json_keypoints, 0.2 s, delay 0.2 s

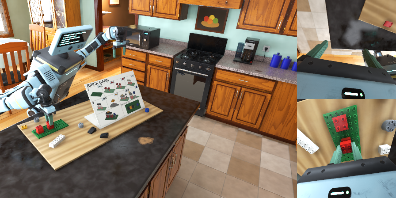R 281 -504 65, 0 0 -100, -86 50 0, 31. L 470 302 293, 0 0 -100, -47 -88 0, 110. Base. Camera 1025 -1449 831, -13 87 -47, 98 18 7
{"right": {"points": [281.2, -503.5, 184.8, 303.0, -516.4, 64.9, 259.3, -491.0, 64.8]}, "left": {"points": [470.8, 302.4, 413.0, 439.9, 244.7, 293.3, 500.9, 359.6, 292.8]}, "base": [0.0, 0.0, 0.000]}

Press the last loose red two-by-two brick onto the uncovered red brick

{"right": {"points": [279.9, -504.0, 183.3, 288.5, -509.3, 63.3, 271.2, -499.3, 63.3]}, "left": {"points": [471.1, 302.5, 413.2, 440.2, 244.8, 293.4, 501.2, 359.6, 293.0]}, "base": [-0.2, 0.2, 0.000]}
